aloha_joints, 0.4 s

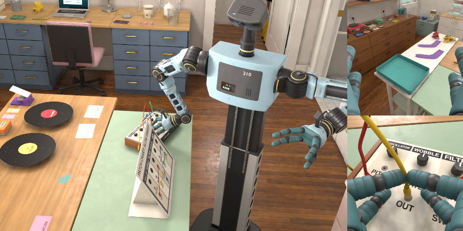R joints -33 57 -70 88 142 92 90, 8 -508 93, 36 -81 -47, -92 -38 -4, 0, tips 19 -7 110, 19 9 110, -19 28 131, -19 -26 131. L joints 74 99 -67 119 -61 15 -113, 543 329 631, 88 -45 -15, -45 -89 0, 112, tips 19 66 131, 19 -66 131, -19 -66 131, -19 66 131. Torso joints 932. Base. Camera 1577 447 1374, -75 -39 -54, -47 88 2
[1.288, 1.729, -1.168, 2.085, -1.064, 0.259, -1.979, 1.00, 0.019, 0.066, 0.131, 0.019, -0.066, 0.131, -0.019, -0.066, 0.131, -0.019, 0.066, 0.131, -0.574, 0.994, -1.226, 1.528, 2.480, 1.608, 1.568, 0.00, 0.019, -0.007, 0.110, 0.019, 0.009, 0.110, -0.019, 0.028, 0.131, -0.019, -0.026, 0.131, 0.932, 0.000, 0.000, 0.000]

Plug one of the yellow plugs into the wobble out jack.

[1.288, 1.728, -1.166, 2.086, -1.066, 0.259, -1.976, 1.00, 0.019, 0.066, 0.131, 0.019, -0.066, 0.131, -0.019, -0.066, 0.131, -0.019, 0.066, 0.131, -0.576, 0.992, -1.226, 1.518, 2.477, 1.604, 1.576, 0.00, 0.019, -0.003, 0.107, 0.019, 0.002, 0.106, -0.019, 0.028, 0.131, -0.019, -0.027, 0.131, 0.932, 0.000, 0.000, 0.000]
